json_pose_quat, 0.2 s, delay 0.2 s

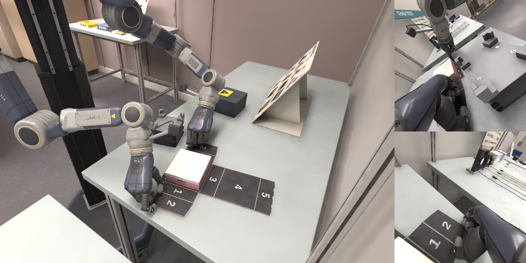R 521 84 4, 17 27 -95, 66 -75 -9, 18, tips 17 26 107, 16 74 111, 6 44 74, -10 40 66, -22 39 59. L 378 303 4, 5 -9 -99, -56 82 -10, 16, tips 18 -23 109, 18 -66 108, 6 -44 74, -10 -40 66, -21 -39 60. Base. Camera 904 -73 527, -65 48 -58, 58 82 3
{"right": {"position": [0.521, 0.084, 0.004], "rotation": [0.099, -0.926, -0.341, -0.130], "gripper": 0.018, "thumb": [0.017, 0.026, 0.107], "index": [0.016, 0.074, 0.111], "middle": [0.006, 0.044, 0.074], "ring": [-0.010, 0.040, 0.066], "little": [-0.022, 0.039, 0.059]}, "left": {"position": [0.378, 0.303, 0.004], "rotation": [0.011, -0.293, 0.955, -0.050], "gripper": 0.016, "thumb": [0.018, -0.023, 0.109], "index": [0.018, -0.066, 0.108], "middle": [0.006, -0.044, 0.074], "ring": [-0.010, -0.040, 0.066], "little": [-0.021, -0.039, 0.060]}, "base": [0.000, 0.000, 0.000]}

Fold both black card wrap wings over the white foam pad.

{"right": {"position": [0.516, 0.092, 0.018], "rotation": [0.091, -0.924, -0.347, -0.132], "gripper": 0.003, "index": [0.018, 0.059, 0.106], "middle": [0.006, 0.044, 0.075], "little": [-0.021, 0.039, 0.059]}, "left": {"position": [0.380, 0.295, 0.018], "rotation": [0.009, -0.289, 0.956, -0.042], "gripper": 0.002, "thumb": [0.017, -0.033, 0.104], "index": [0.018, -0.066, 0.107], "middle": [0.006, -0.044, 0.075], "ring": [-0.009, -0.040, 0.066]}}
